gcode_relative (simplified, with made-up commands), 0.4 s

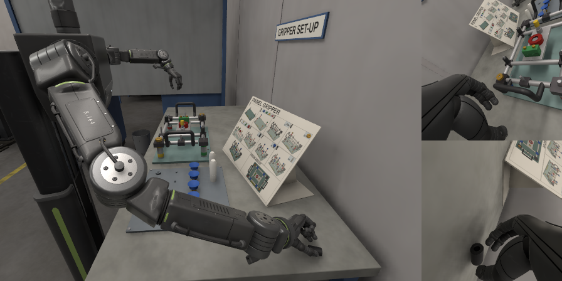R 586 -539 21, 69 -45 -57, 55 83 0, 30, tips 13 18 105, 20 61 105, 5 61 105, -9 33 56, -18 33 50. L 435 507 235, 0 0 -100, -64 77 0, 32, tips 12 -17 104, 20 -61 106, 5 -62 105, -8 -34 55, -18 -33 50. Base. Camera 239 -790 477, 28 86 -43, 95 -32 -1

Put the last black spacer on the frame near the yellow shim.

T1 G91 G1 X-0.3 Y0.1 Z-7.1 A-0.3 B-0.4 C-0.4 S17.9
T1 M100 (thumb) 0.0 7.2 0.0
T1 M100 (index) 0.0 -6.9 0.8
T1 M100 (middle) 0.0 -7.1 0.9
